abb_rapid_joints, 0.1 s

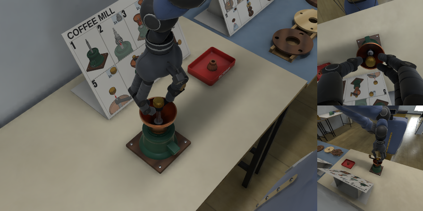R joints 133 21 -101 128 -68 35 126, 502 28 210, 0 0 -100, 27 96 0, 40, tips 0 -32 176, 15 30 178, -15 30 178. Torso joints 494. Camera 103 434 873, 45 -45 -77, -71 -70 0
MoveAbsJ [133.2,20.8,-100.5,127.7,-68.2,34.5,125.7], vmax, fine, tool0;
g_MoveTo 39.9;
Set_thumb [0.0,-32.2,176.5];
Set_index [15.2,30.3,178.0];
Set_middle [-15.2,30.2,177.9];
Set_torso [494.1];

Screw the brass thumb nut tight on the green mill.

MoveAbsJ [134.1,20.7,-101.8,127.8,-66.8,34.7,102.3], vmax, fine, tool0;
Set_thumb [0.0,-32.5,176.2];
Set_index [15.2,30.4,177.9];
Set_middle [-15.2,30.8,177.8];
